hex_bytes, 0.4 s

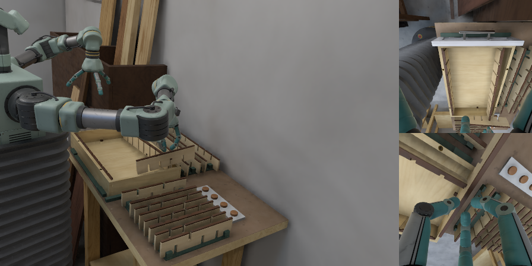R -69 555 1232, 10 99 -2, 56 -7 -82, 22, tips 0 -19 147, 16 10 146, -16 9 147. L -450 450 1556, 0 100 1, 44 -1 90, 142, tips 0 109 127, 95 -55 129, -95 -55 129. Base. Camera 715, 4 37 93, 99 -11 0

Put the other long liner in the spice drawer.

8208008447F48027F1D8B800800800800800800800800800800800800800800800000800800800800800800800800800800800800
